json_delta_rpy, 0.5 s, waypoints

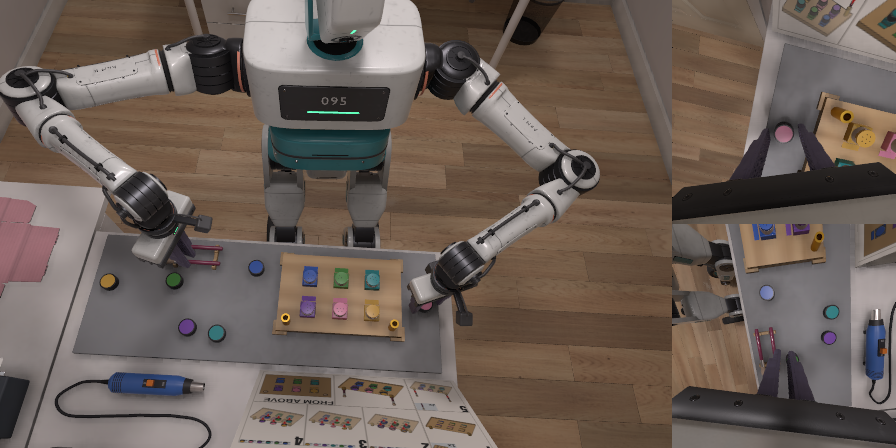R 373 -303 132, 0 0 -100, 94 -33 0, 13. L 444 220 31, 0 0 -100, 31 -95 0, 52. Base. Camera 706 -35 989, -43 5 -90, 2 100 5

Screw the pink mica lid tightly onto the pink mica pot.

{"right": {"position": {"x": 0.0, "y": -0.1, "z": 0.0}, "rotation": {"roll": 0.0, "pitch": -0.1, "yaw": 0.0}}, "left": {"position": {"x": 1.0, "y": 0.1, "z": -5.8}, "grip": 0.22}, "base": {"forward": -0.2, "left": 0.0, "turn_left": 0.0}}
